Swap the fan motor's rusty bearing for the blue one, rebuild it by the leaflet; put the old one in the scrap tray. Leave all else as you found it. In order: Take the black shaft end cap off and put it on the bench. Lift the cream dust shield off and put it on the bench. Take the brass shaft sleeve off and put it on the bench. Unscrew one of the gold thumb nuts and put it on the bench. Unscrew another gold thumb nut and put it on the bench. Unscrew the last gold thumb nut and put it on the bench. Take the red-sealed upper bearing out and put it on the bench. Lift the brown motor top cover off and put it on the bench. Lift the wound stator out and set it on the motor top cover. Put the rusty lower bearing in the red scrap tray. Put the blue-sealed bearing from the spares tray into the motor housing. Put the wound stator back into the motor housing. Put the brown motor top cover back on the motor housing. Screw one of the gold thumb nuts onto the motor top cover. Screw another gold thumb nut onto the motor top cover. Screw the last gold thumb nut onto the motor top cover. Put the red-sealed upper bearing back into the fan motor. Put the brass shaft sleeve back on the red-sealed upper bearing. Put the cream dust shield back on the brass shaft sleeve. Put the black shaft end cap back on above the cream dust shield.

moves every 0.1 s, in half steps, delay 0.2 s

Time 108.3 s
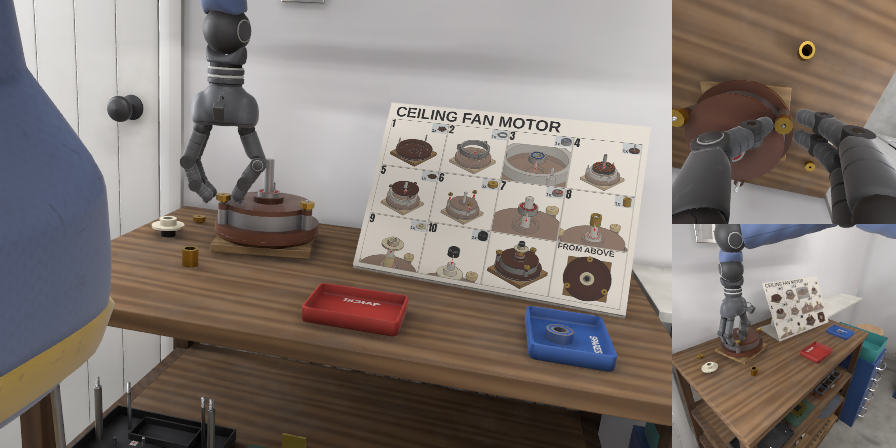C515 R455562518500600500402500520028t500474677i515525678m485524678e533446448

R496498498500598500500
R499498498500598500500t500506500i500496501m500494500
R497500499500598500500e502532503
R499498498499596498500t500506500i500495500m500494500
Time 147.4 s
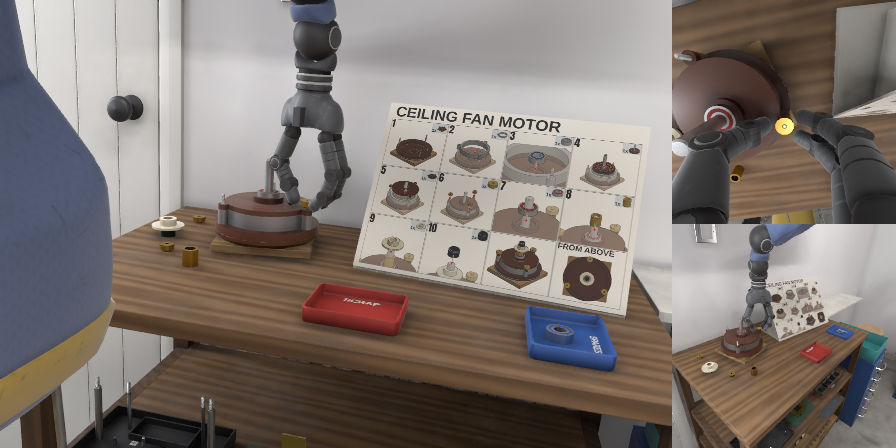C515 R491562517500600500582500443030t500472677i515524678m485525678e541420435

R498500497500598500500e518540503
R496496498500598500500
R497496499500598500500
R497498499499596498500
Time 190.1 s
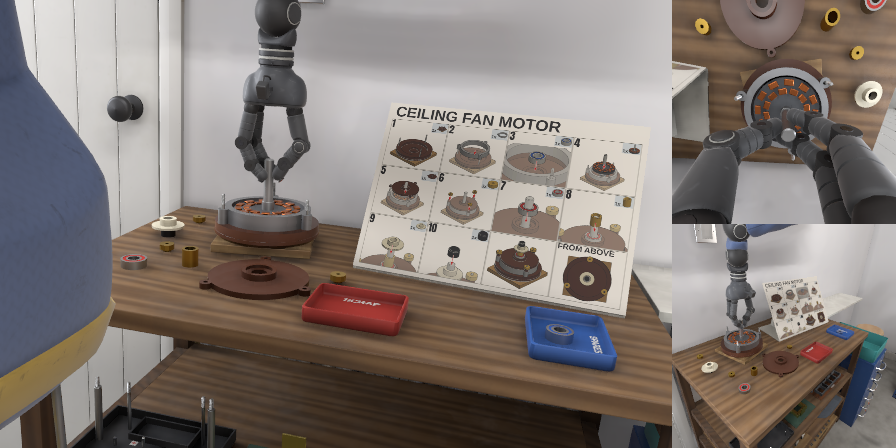C515 R474553528500600500403500523000t500487676i515512678m485500676e534430443

Rt500512494i500484493
Rt500514493i500483492m500498499
Rt500516493i500481492m500497499
R496492498t500516492i500481491
R496480498t500517492i500480491m500496499
R497466499i500484494m500490495
R497458499
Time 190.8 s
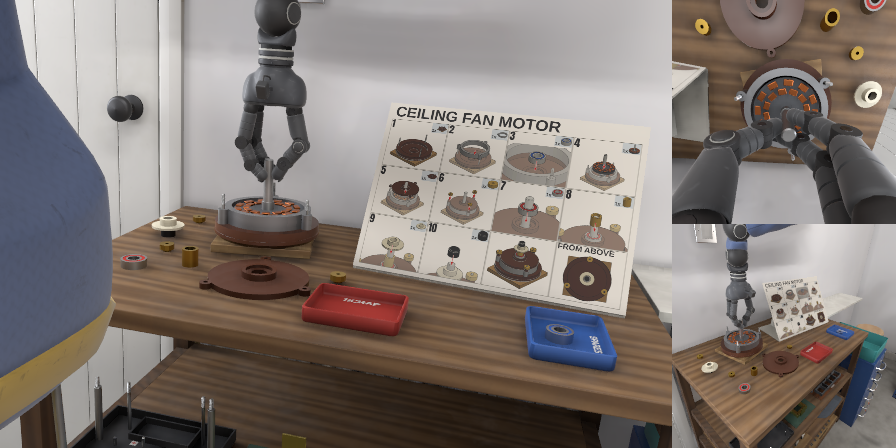C515 R474553528500600500403500523000t500488676i515512678m485500676e534430443

R496456498
R496452498
R496450498t500516492i500482492m500490495
R498448497e494476494
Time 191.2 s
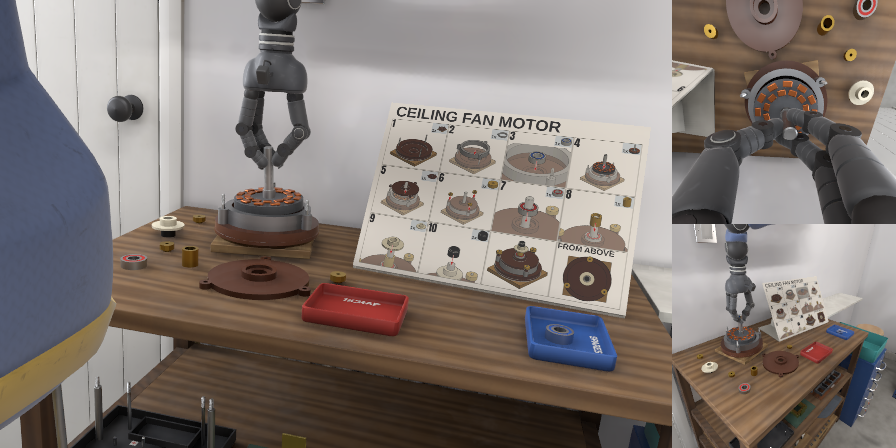C515 R474546528500600500403500523000t500489675i515513679m485499676e534426442

R498448489e499476491
R498460466e518482483
R500476437e536488474
R502490410e551492465
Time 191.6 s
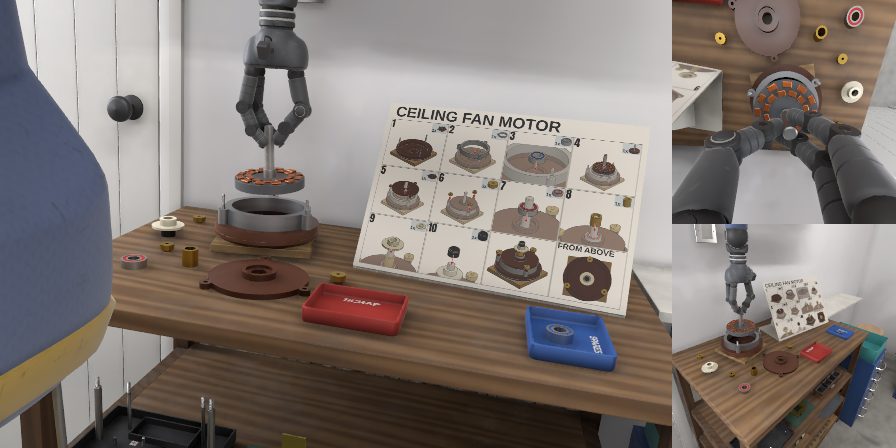C515 R474536524500600500403500523000t500489675i515512679m485499676e536420438

R503496396e560494460
R502502390e560500460
R500510391e555504463
R501526397e552516469
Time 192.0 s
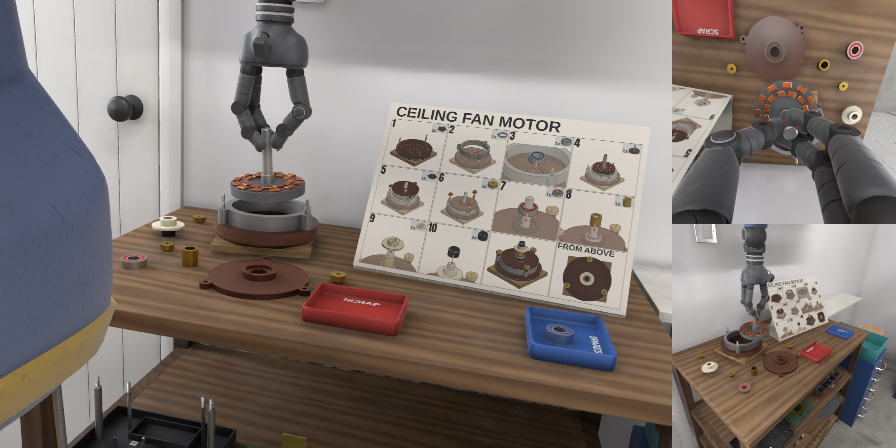C515 R475537503501600501403500523000t500489675i515512679m485499676e549418429

R501538404e548528476
R500546418e537532485
R501542439e526526489
R498530466e514520496
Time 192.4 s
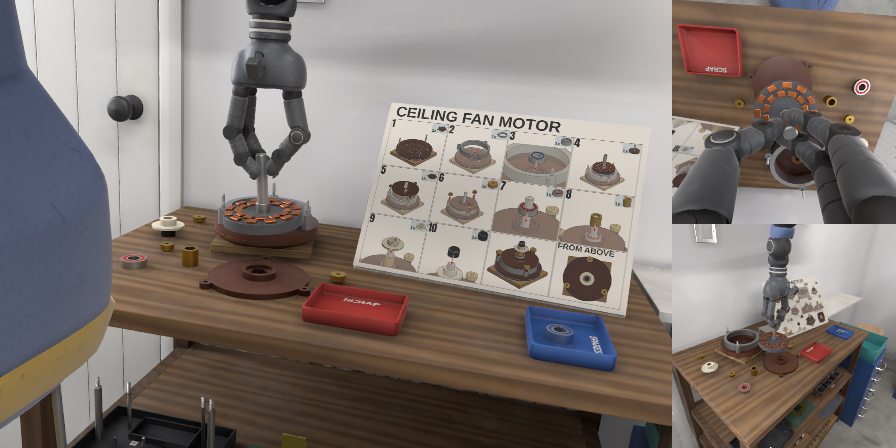C515 R476545484501600501403500523000t500489675i515512679m485499676e557420424

R497516488e508520502
Re505512501
hold
hold
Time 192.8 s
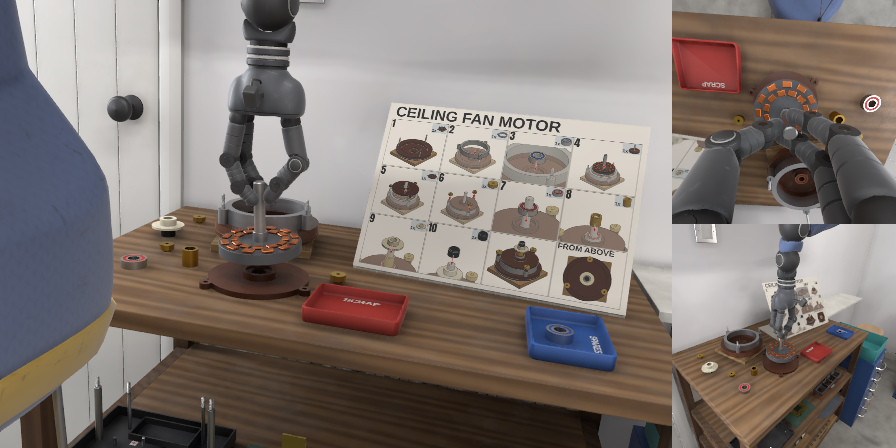C515 R476553478500600500403500523000t500489675i515512679m485499676e560425424

hold
R497492499
hold
hold
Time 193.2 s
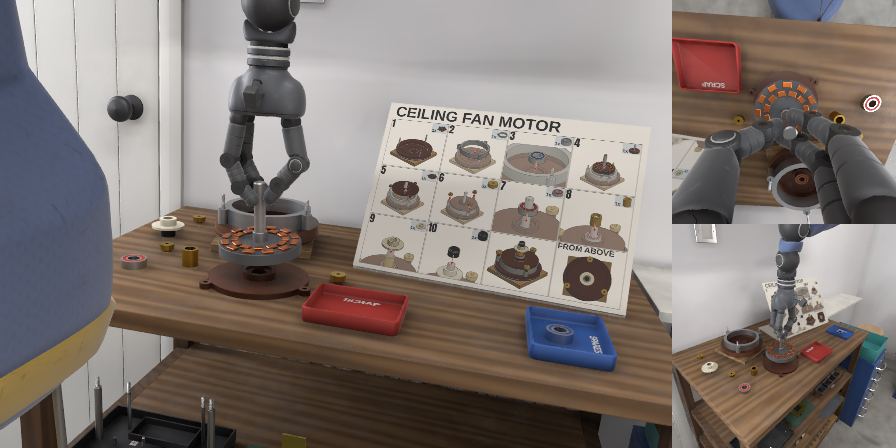C515 R477552478500600500403500523000t500489675i515512679m485499676e560425424

hold
R497492499501500502500
R500494500496500505500
R503498501491500508500e508514498
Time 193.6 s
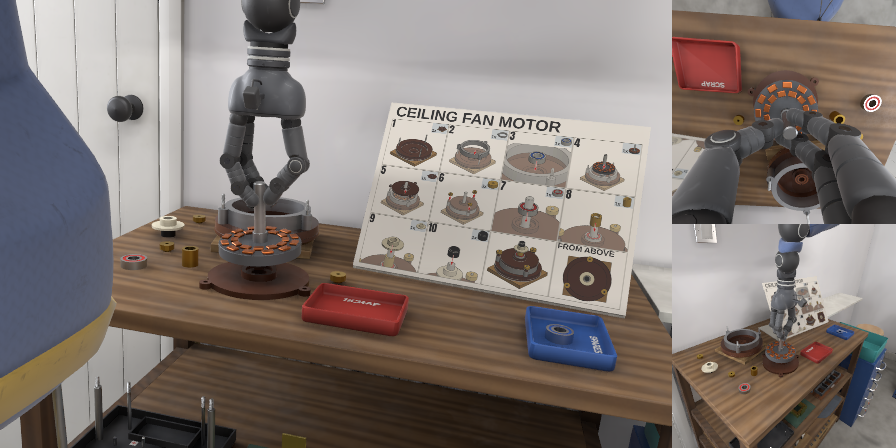C515 R476553478500600500403500523000t500489675i515512679m485499676e560426424

R503500501491500505500
R502502499495500503500
R499502498
R497502499
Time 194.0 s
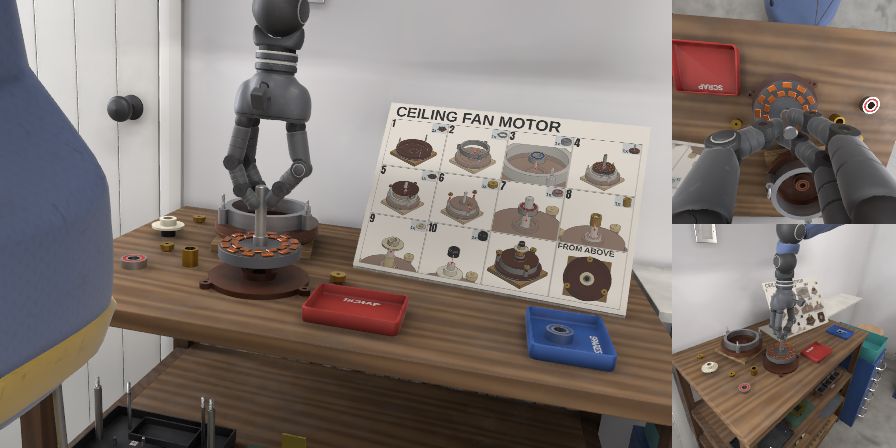C515 R477555478496600494403497523000t500489675i515512679m485498676e562428424

R497500499
R497500499
R497502499
R497502499
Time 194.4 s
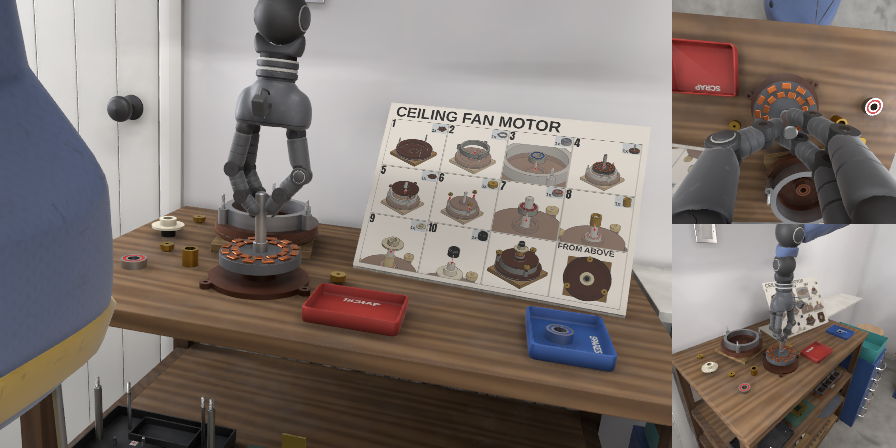C515 R477557479496600494403497523000t500489675i515512679m485498676e562430425

R497502499
R496502498e501508502
R498502497e500504500
R499500498e500504500
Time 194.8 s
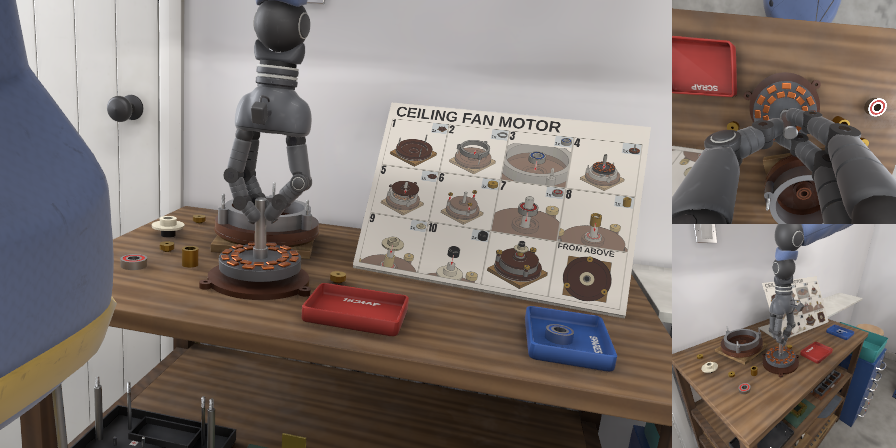C515 R477560479496600494403497523000t500489675i515512679m485498676e562431425

Re501508502
R496490498
hold
R497492499
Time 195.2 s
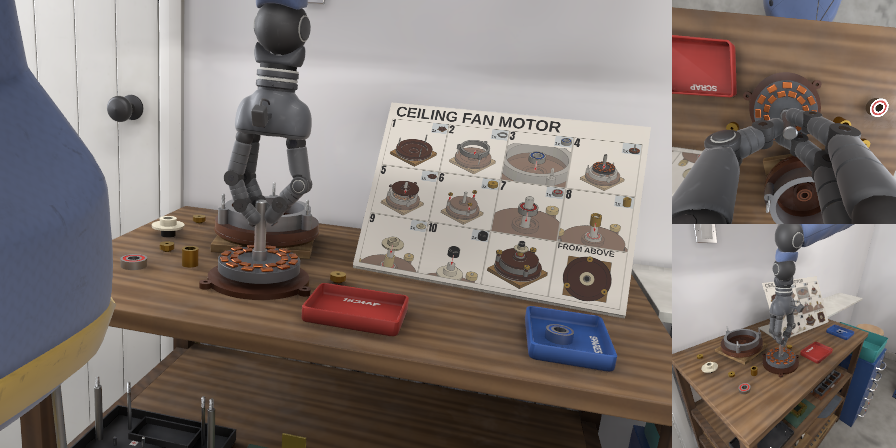C515 R477560479496600494403497523000t500489675i515512679m485498676e561431425

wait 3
R496498498t500514493i500486493m500494496
Rt500503498i500496497m500506500
Rt500490501i500508499m500521502
Rt500485502i500512500m500523503
Rt500485502i500512500m500527504
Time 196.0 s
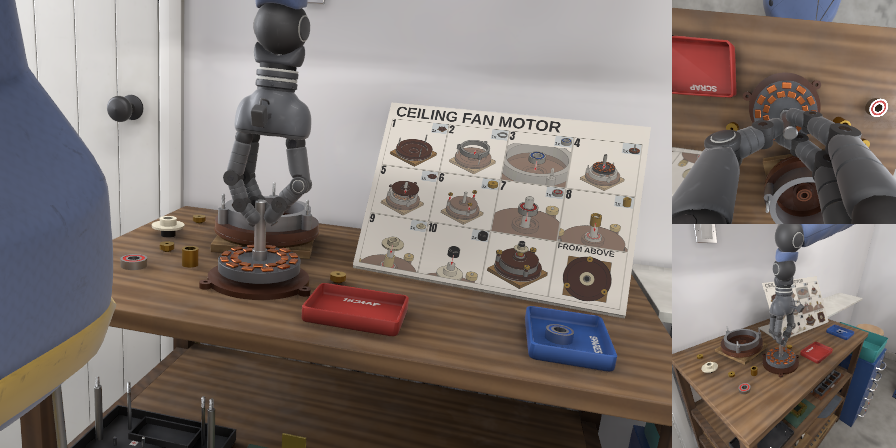C515 R477560478496600494403497523000t500489675i515512679m485499675e562431425

R497498499t500492501i500508500m500525504
Rt500498500i500503499m500522503
Ri500499498m500520503
R496492498i500495498m500517503
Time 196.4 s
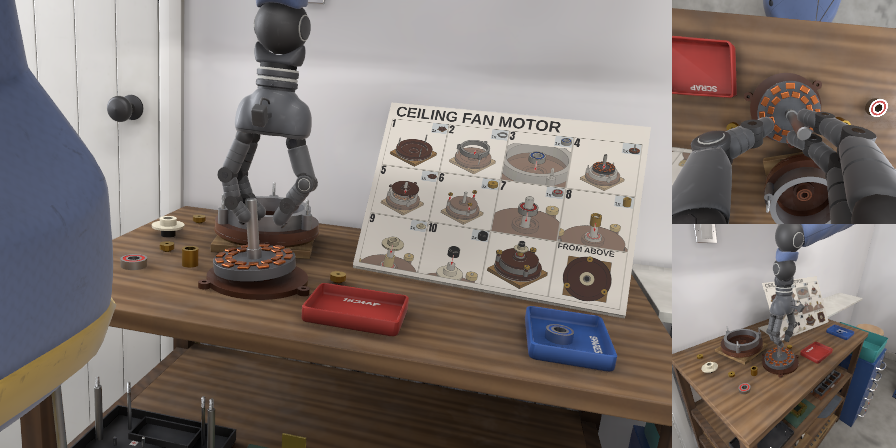C515 R477560479496600494403497523028t500474677i515530679m485519676e562431425

R496478498i500493498m500515503
R496460498503500498500i500490498m500514503
R497446495510500494500m500499501
R497456495511500491500i500498501m500490499
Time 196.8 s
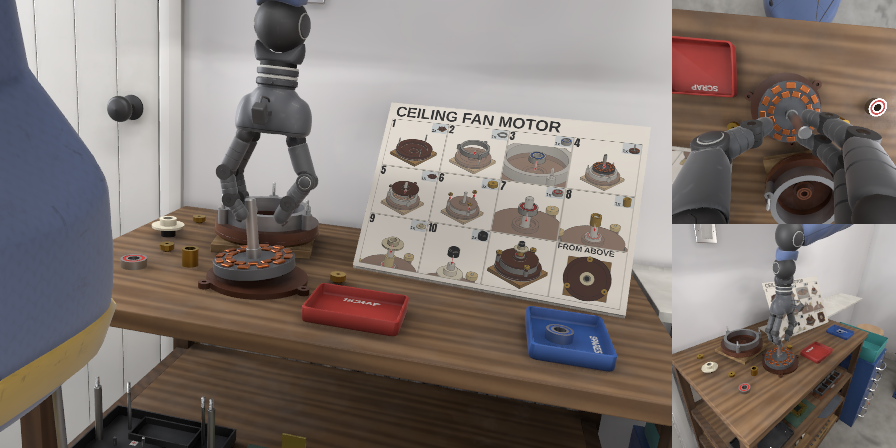C515 R477558479496600494403497523034t500474677i515529678m485533679e562430425

R497478499506500494500m500488499
Rm500491499
hold
hold
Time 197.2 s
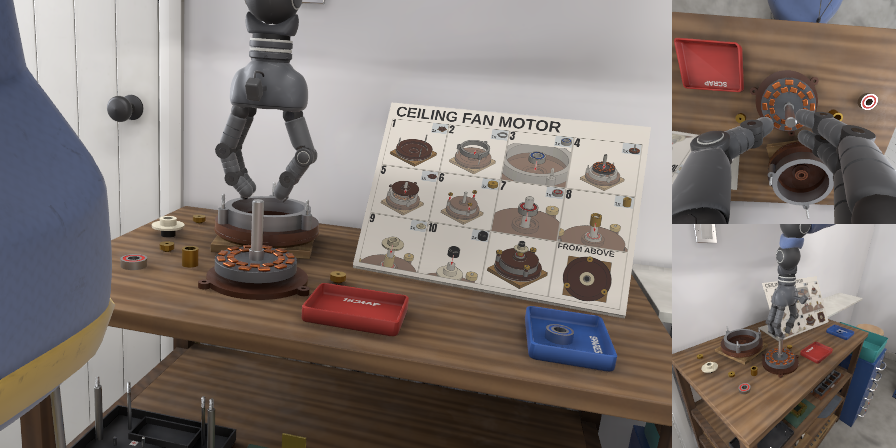C515 R477550478500600500403500523029t500474677i515524678m485527679e561425423

R495488519t500498500i500502500m500502500e491494505
R494480545e480492514
R490484573t500498500e467498527
R490494592e457506537
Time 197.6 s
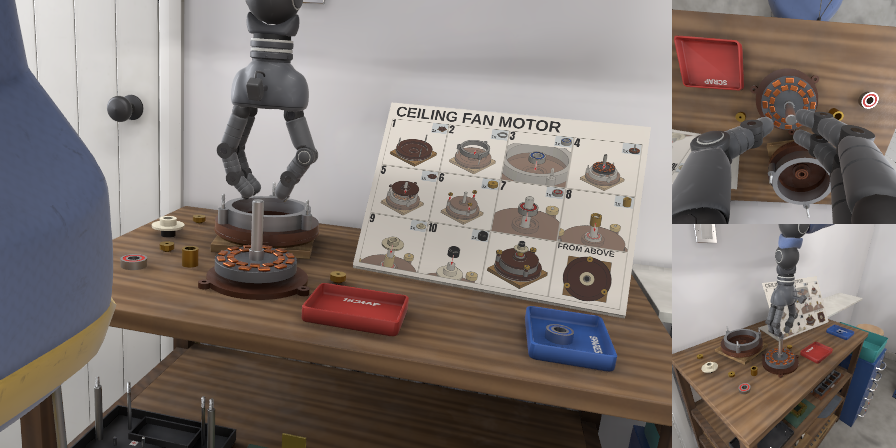C515 R477549482500600500403500523029t500474677i515525678m485525678e558423424

R491508598e452516545
R492520600e451526548
R491528598e447532548
R491530594e446532546
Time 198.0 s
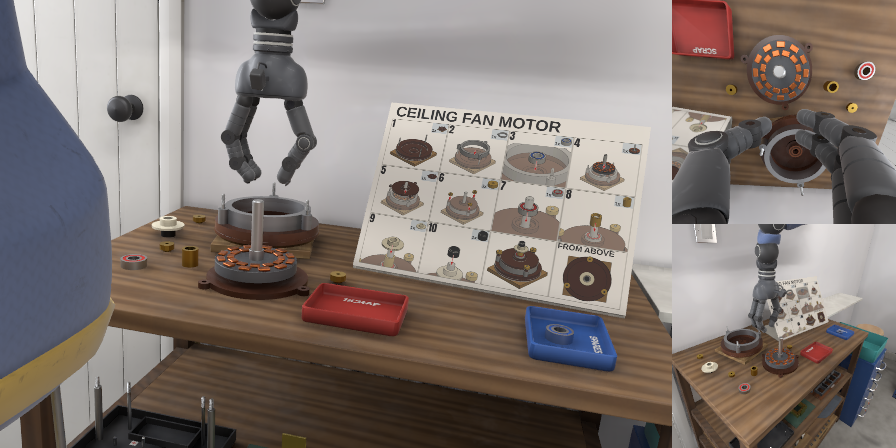C515 R476548499500600499403500523032t500472677i515526678m485527679e550424431

R492524584e450532541
R493520570e456530536
R494514548e469520523
R497506525
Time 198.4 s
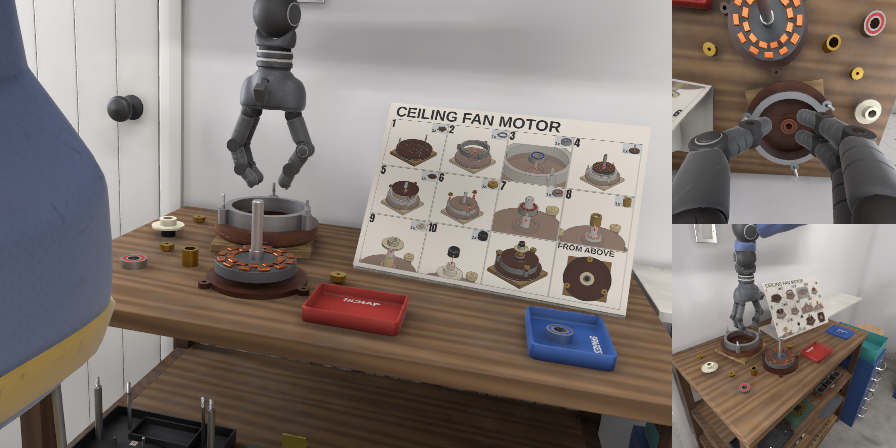C515 R474555522500600499403500523032t500472677i515526678m485527679e536432443

R498502508
hold
hold
hold
